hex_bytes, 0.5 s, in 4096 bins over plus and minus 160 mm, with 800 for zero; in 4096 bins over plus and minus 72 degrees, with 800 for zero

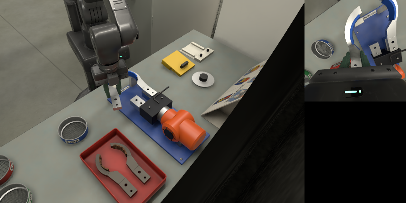R -130 584 542, 0 100 0, 92 0 40, 30. Base. Camera 723, 1 76 65, 100 -2 0

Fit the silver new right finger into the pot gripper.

8C8AD08CE7F880054BCB8800800800
